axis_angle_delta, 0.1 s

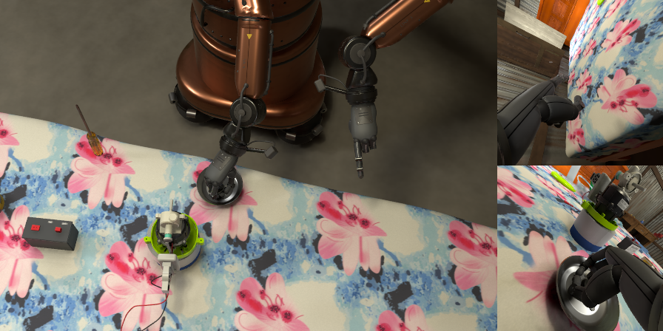R 641 77 9, 28 13 -95, 82 -54 16, 0, tips 15 31 90, 16 45 91, 6 37 57, -8 35 50. L 528 361 158, 15 24 -96, -95 -24 -21, 5, tips 19 -60 89, 22 -120 82, 4 -34 54, -8 -32 49. Camera 1172 264 1273, -44 -11 -89, -25 97 1

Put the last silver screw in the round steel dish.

right position: 0.0 0.0 0.0; thumb: 0.0 -0.1 0.0; index: 0.0 0.1 0.0; middle: 0.0 0.0 0.0; ring: 0.0 0.0 -0.1
left position: 0.0 0.0 0.0; gripper: 0.4; thumb: 0.0 0.0 0.0; index: 0.0 0.0 0.0; middle: 0.0 0.0 0.0; ring: 0.0 0.0 0.0
